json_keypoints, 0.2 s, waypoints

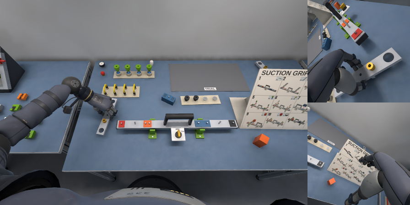R 338 -458 416, 0 0 -100, 100 0 0, 96, tips 15 -12 123, 21 106 124, 4 106 125, -13 107 122, -28 104 102. L 450 281 29, 0 0 -100, 7 100 0, 31, tips 15 -24 124, 24 -70 125, 6 -70 125, -10 -40 64, -21 -39 57. Base. Head 6 57. Camera 120 7 690, 54 6 -84, 10 -99 0
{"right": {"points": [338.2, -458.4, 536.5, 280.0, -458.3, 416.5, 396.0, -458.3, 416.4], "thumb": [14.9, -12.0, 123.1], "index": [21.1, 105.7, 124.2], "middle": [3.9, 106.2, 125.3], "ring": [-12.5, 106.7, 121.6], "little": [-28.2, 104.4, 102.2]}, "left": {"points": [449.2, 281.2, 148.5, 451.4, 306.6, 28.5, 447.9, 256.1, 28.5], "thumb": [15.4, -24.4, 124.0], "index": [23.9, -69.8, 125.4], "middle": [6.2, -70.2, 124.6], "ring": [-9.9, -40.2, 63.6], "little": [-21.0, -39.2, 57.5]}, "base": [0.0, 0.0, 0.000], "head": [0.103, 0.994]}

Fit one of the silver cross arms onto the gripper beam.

{"right": {"points": [337.8, -458.8, 536.5, 279.7, -458.7, 416.6, 395.7, -458.7, 416.5], "thumb": [14.9, -11.9, 123.1]}, "left": {"points": [445.2, 271.7, 178.4, 446.8, 289.6, 58.4, 444.6, 254.1, 58.4], "thumb": [17.4, -51.4, 116.0], "index": [21.8, -53.8, 121.4], "middle": [5.2, -57.2, 120.6], "ring": [-9.9, -40.2, 60.6], "little": [-20.4, -40.2, 55.3]}, "head": [0.102, 0.993]}
